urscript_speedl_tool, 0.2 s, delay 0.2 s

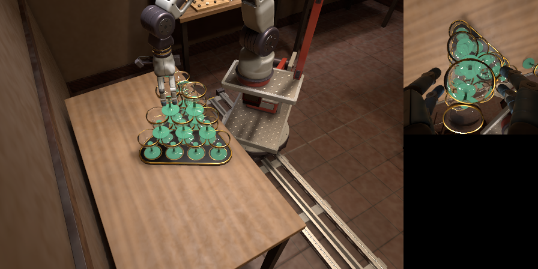R -134 631 775, 0 100 0, -15 0 99, 104, tips 19 -60 147, 18 59 147, -18 60 147, -18 -60 147. Base. Camera 927, -2 75 67, 100 2 0

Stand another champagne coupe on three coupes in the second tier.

speedl(in_tool([0.000, 0.002, -0.102, 0.00, 0.00, 0.00]), a=5)
rq_move(43)
set_thumb([0.000, 0.000, 0.000])
set_index([0.000, 0.000, 0.000])
set_middle([0.000, 0.000, 0.000])
set_ring([0.000, 0.000, 0.000])
set_base([0.000, 0.000, 0.00])
